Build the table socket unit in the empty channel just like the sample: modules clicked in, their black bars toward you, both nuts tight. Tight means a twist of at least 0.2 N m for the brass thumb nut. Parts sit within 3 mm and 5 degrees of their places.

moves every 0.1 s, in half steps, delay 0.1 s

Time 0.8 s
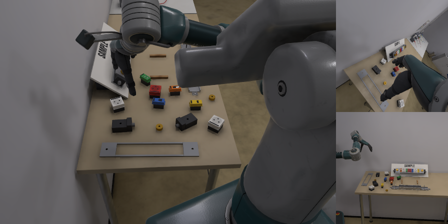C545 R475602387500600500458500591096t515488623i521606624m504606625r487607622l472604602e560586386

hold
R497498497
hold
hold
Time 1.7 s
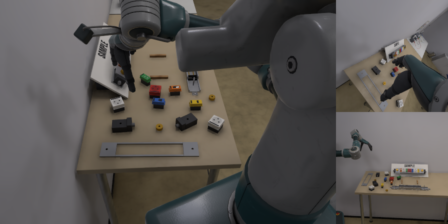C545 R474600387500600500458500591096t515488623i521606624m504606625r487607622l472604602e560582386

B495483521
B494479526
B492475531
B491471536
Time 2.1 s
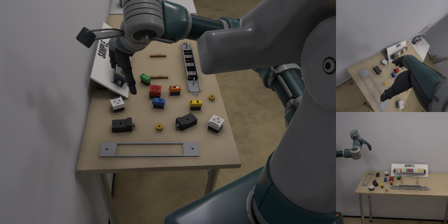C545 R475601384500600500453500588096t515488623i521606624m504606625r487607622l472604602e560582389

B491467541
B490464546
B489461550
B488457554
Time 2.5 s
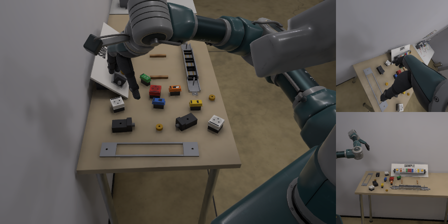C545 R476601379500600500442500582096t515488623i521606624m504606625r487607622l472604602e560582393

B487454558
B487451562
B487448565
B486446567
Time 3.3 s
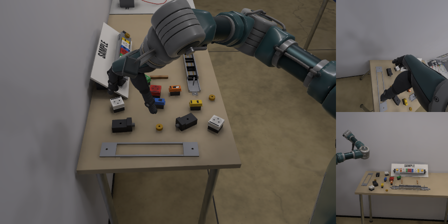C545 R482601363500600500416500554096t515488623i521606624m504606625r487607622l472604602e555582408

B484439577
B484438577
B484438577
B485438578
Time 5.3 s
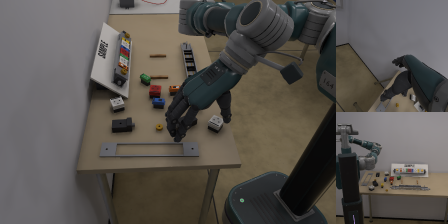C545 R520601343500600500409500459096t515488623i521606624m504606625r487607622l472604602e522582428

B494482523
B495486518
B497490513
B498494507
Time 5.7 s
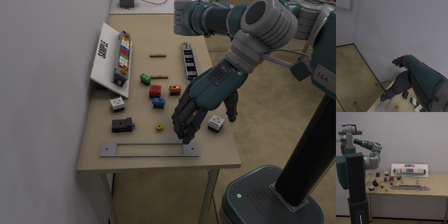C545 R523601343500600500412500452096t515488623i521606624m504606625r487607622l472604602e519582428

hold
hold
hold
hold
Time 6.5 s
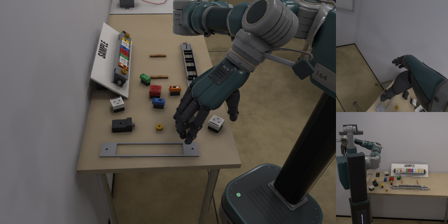C545 R524601343500600500413500451096t515488623i522605624m504606625r487596623l472601604e518582428

Rr505469448l506455454
Rr502494470l504484459
Rr500499493l500499480
Rr500500498l501500497
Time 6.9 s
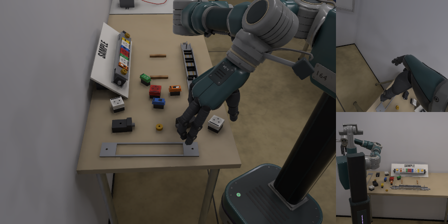C545 R524601343500600500413500451096t515488623i523606624m506606625r490540569l478538566e518582428

R500502503t500504501i500493501m500496500r500500498l501500497
R491510514t500510501i500487501m500490500e497492531
R480522531t500511501i501486501m500488500e496490551
R465532553500502500500t500513500i501489500m500488500r500500499
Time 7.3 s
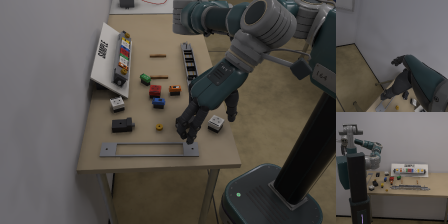C545 R523602344500600500413500451092t515493624i523598626m506601625r490540567l479539560e518582430

R452542571500502500500t500512500i500490500m500488500
R440552585500502500500t500505500i500496500m500494500
R433558592500502500500t500506500i500497500m500495500
R432560593500504500500m500499500
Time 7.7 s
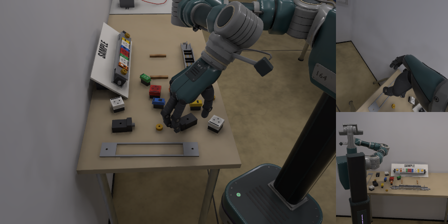C545 R513611359500600500412500452064t515507624i524585626m506587625r490540566l479539559e518586449

R434560593t500512500i499494500m500495500r500500498l500500499
R436562592501502501500t500501500i499500500m501499500r499500500l500500501
R437564591501502501500i500501500m501499500r500500501l500500501
R436564589500504500500r500500501
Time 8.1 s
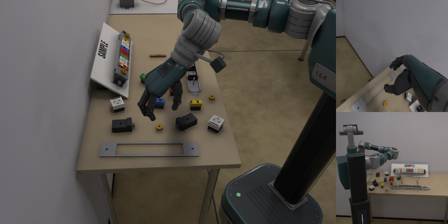C545 R498624379500600500411500454053t515514624i523581626m506583625r490540565l479539559e524593473

R435560591
R437558591499502501500
R439558592500504503500
R440560594
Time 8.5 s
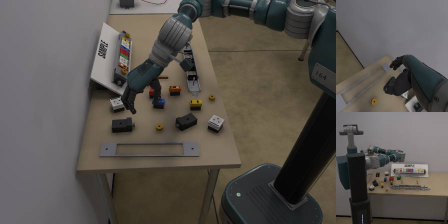C545 R483638399501600500411500455058t515510624i524583626m507584625r490540566l479539560e534595489

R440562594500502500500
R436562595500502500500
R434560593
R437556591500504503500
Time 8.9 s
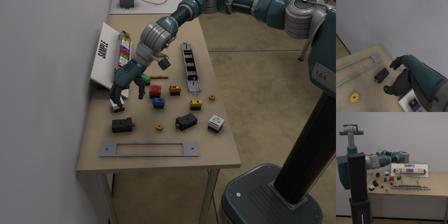C545 R470651420501600500410501457058t515510624i524583626m507584625r490540566l479539560e541596497

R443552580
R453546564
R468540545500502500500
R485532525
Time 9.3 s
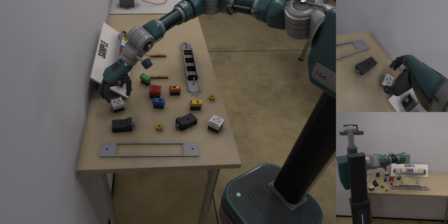C545 R457663437500600500409500458058t515510624i524583626m507584625r490540566l479539560e543597499

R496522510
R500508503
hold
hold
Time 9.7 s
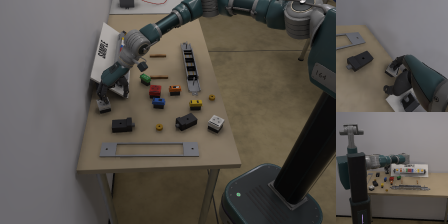C545 R454668441500600500409500459058t515510624i524583626m507584625r490540566l479539560e542599498

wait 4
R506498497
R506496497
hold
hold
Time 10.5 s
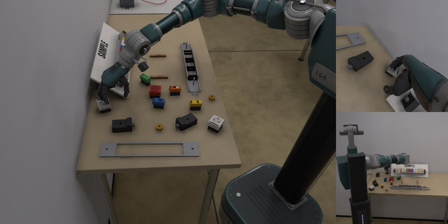C545 R455668441500600500409500459058t515510624i524583626m507584625r490540566l479539560e542599498

hold
R489496497500502500500t500502500m500499500
R476494495t500507500i500497500m499497500r500500499l500500499
R468494492500504500500t500502500i500498500m500498500r500501500e478504474
R465498492t500505500i500497500m500497500r500500499
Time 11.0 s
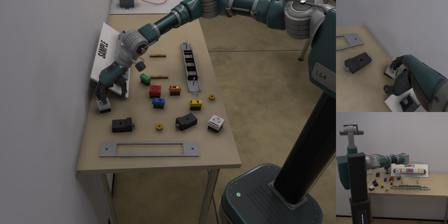C545 R452668441500600500408500460055t515513624i524583626m506583625r490540566l479539560e541600496

R468498492501504501500t500498500i500500499m500499500r500500501
R477500494i500500499l500500501
R489498497i500501500m500501500
hold
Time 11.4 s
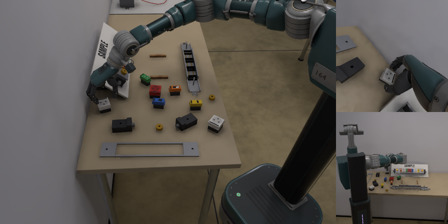C545 R444668439500600500407500462052t515514624i524581625m506581625r490540566l478539559e536601491

hold
hold
hold
R499514501
R496528501499502501500
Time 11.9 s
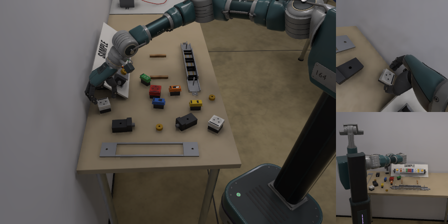C545 R444668439500600500407500462054t515513624i524581625m506581625r490540567l478539560e536601490

R497532500
R499526501
R503514500
hold
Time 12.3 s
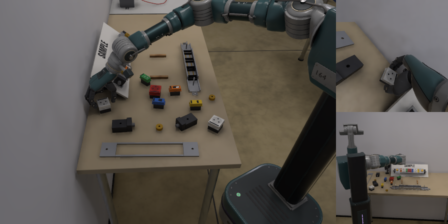C545 R443674440500600499407500463054t515513624i524581625m506581625r490540567l478539560e535603489

hold
R503498500
Rt500503500i500497500m500497500
Rt500509500i500492500m500491500
Rt500512500i500488500m500488500
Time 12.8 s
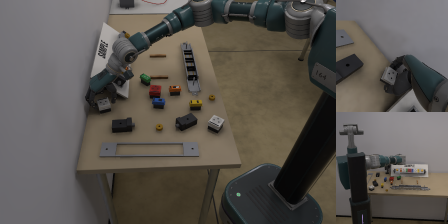C545 R443675440500600499407499463053t515513624i524581625m506581625r490540567l478539560e535604489

Rt500508499i500496500m500496499r500500499l501500499
Rt501520495i499492498m500492497r500500497l501500497
Rt503534489i498486496m499486494
R503496497t504535488i498483496m499484494r500500497l501500497
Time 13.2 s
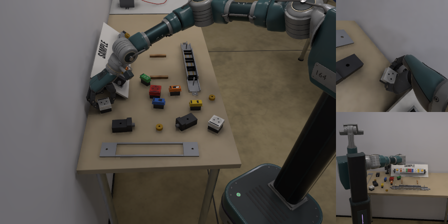C545 R443675440500600499407499463040t515520624i524575625m507575625r490540565l479539559e535604489

R503480497t504535488i498480496m499481494r500500497l501501497
R503460497i499480495r500500497
R501432499t503535488r500500497l500500498
R501414499i498481495m500482494r500500497l500500498
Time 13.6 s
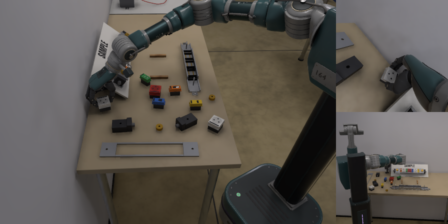C545 R443671439499600499407499463038t515521624i523574625m506574625r490540561l479540555e535602489

R503410500t503534488i498482496m500483494l500500498
R507418502t503533489i498483496m499484495r500501497l500501498
R517432509501508499500t503532490i499484496
R528448515501516499500t503531490m499485495l500501499
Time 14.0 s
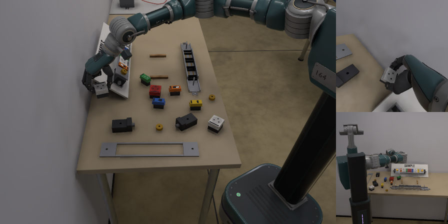C545 R443653440499600499407499463038t515521624i524574625m507574625r490540558l479540553e537597492

R549466528500528500500r499501499l500501499
R568480542500540500500
R588488557500554500500
R601492564500564500500t502530490r500502499
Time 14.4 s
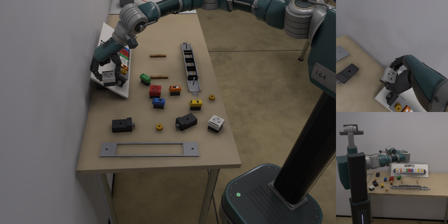C545 R452645446499600500401499483038t515521624i524574625m506574625r490541557l478541551e544593501

R610494569500566500500
R613496569500566497500
R613500569500568497500
R612502567500568497500
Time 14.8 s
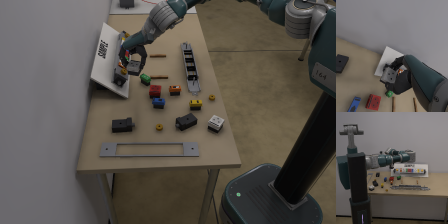C545 R475644460499600500405499530038t515520624i524574625m506574625r490543556l478541551e558586512

R609498567500568497500t503531490e557478528
R608496569500568497500e556484524
R608496571501568499500
R608498571501568499500
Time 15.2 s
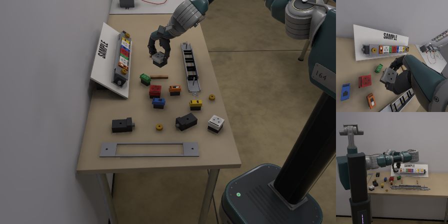C545 R498644475499600500432499573038t515521624i524574625m506574625r490543556l478541551e571581518

R606502570500566497500
R599506566500562497500e563480514
R584516553500552497500e551488509
R564526538500540497500e532490505
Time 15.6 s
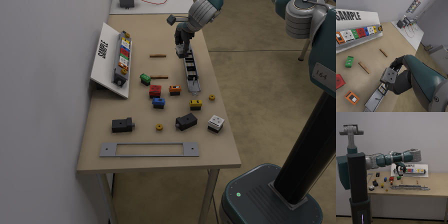C545 R520644490498600500473499596038t515521624i524574625m506574625r490543556l478541551e585576522

R542538523500524497500e516494502
R522550512500512497500
R511562506500506497500
R504566501
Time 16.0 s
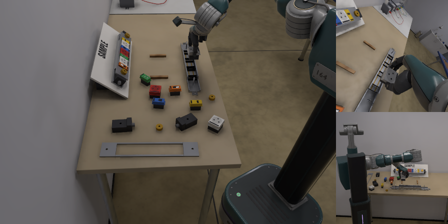C545 R530652497499600500494499600038t515521624i524574625m506574625r490543556l478541551e589574522

R501554499
R503536497
R503516497t504531490
hold
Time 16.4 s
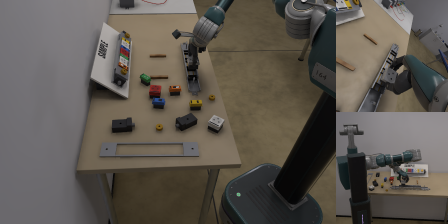C545 R531664497500600500495500600038t515521624i524574625m506574625r490543556l478541551e584575521

hold
hold
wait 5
R500500500
hold
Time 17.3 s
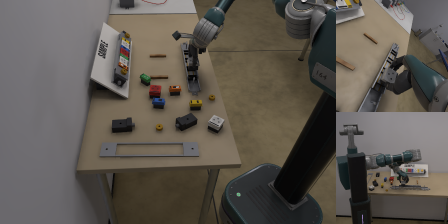C545 R531664497500600500495500600038t515520624i524574625m506574625r490543556l478541551e583575521

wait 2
R499500499
R493500498501498501500
R493504498
R499508499
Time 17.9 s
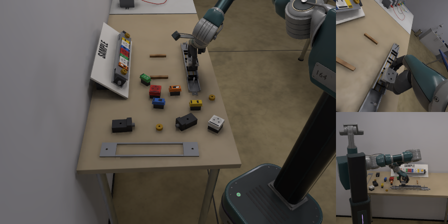C545 R530665497500600501494499600038t515520624i524574625m506574625r490543556l478541551e583576521

R501510499
R501510499
R503510500
R501510499
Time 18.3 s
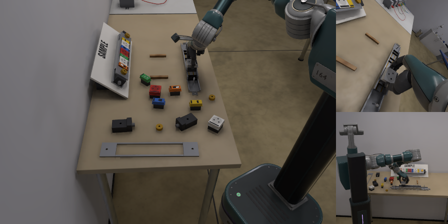C545 R529667497499600501494499600038t515520624i524574625m506574625r490543556l478541551e581576521

R500510497
R500512497
R501510499
R501508499
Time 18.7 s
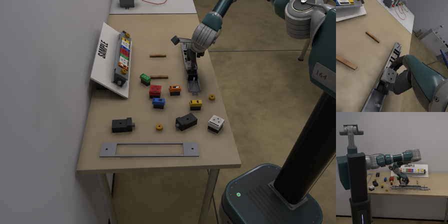C545 R529669497499600501494499600038t515520624i524574625m506574625r490543556l478541551e580577521

R501506499
R501504501
R501502501
hold
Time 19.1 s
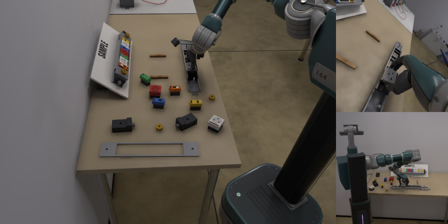C545 R529671497499600501494499600038t515520624i524574625m506574625r490543556l478541551e579577520

R500502500
hold
R500504497
R501506496
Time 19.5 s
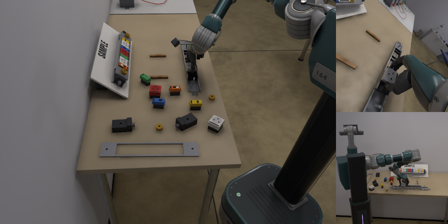C545 R529671497499600501494499600038t515520624i524574625m506574625r490543556l478541551e579577520

R500510497
R500510497
R500510497
R499512499
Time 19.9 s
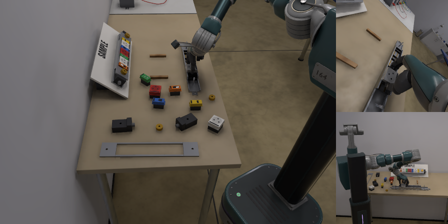C545 R529673497499600501494499600038t515521624i524574625m506574625r490543556l478541551e577578520

R499512499
Rt505533489i498483496
Rt505535489m500484496
hold
Rt504531491i498485497m500486496
Rt502513498i499494499m500494499
Rt500499500i501500500m499500500
R500508497t500499500i501501500m500501500
